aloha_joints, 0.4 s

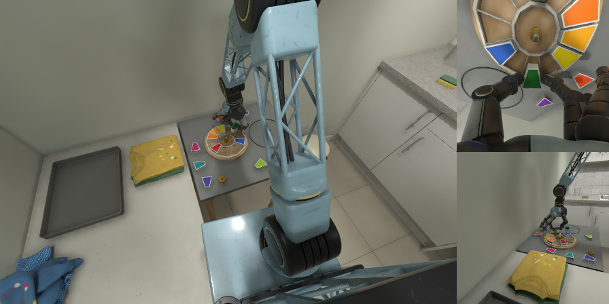R joints -6 33 -4 117 -10 26 -27, 659 -8 73, 8 -11 -99, 79 61 0, 31, tips 0 -29 175, 30 119 161, 0 25 178, -30 118 161. Torso joints 505. Camera 9 187 824, 55 -13 -83, -23 -97 0
[-0.098, 0.569, -0.072, 2.040, -0.169, 0.459, -0.471, 0.21, 0.000, -0.029, 0.175, 0.030, 0.119, 0.161, 0.000, 0.025, 0.178, -0.030, 0.118, 0.161, 0.505]

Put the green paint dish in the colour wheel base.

[-0.115, 0.599, -0.084, 2.045, -0.167, 0.432, -0.438, 0.11, 0.000, -0.026, 0.175, 0.030, 0.119, 0.161, 0.000, 0.021, 0.176, -0.030, 0.118, 0.161, 0.505]
